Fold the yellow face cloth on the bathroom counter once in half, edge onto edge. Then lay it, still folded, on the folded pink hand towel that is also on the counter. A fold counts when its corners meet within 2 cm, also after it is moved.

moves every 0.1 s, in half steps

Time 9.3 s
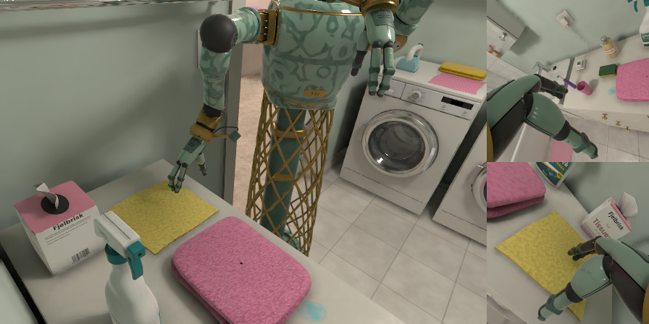C534 R476623408500600500434500425081t513490603i518589604m503590605e493531408 L560541382500600500495500600081t513510603i518411604m503411605e609490432

Rt500502501i500498501m500498500
R501504504t500510501i500490501m500489500
R501508504t500511501i500489501m500488500
R501510501t500513500i500488500m500488500
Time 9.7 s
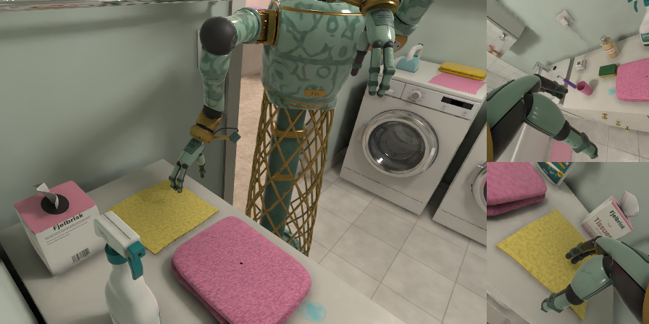C534 R476625408500600500434500425067t513499605i518579606m503579605e493532408 L560541382500600500495500600081t513510603i518411604m503411605e609490432

R501510501t500511500i500490500m500488500
R501510504t500512500i500489500m500488500
R501510504t500507500i500489500m500488500
R501510501t500505500i500496500m500495500
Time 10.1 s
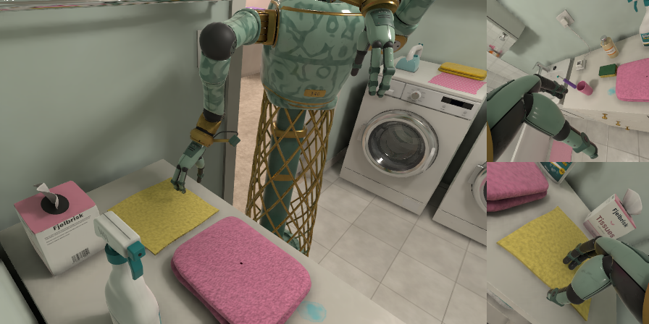C534 R476627408500600500434500425043t513511605i518566606m503566605e493534408 L560541382500600500495500600081t513510603i518411604m503411605e609490432

R501510501t500504500i500496500m500496500
R501510504
R501510504t499500500i500499500m500499500
R500510503t500508499i500493499m500496499
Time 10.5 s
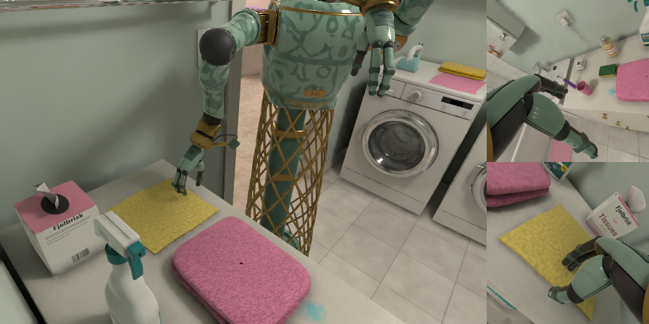C534 R476630409500600500434500425038t512513605i518564606m504564605e493537408 L560541382500600500495500600081t513510603i518411604m503411605e609490432

R501510501t500502500i500499500m500499500
R503510503t501508499i500495499m500497499
R503510503t500499500i500502500m500502500
R501510501t500498500i500502500
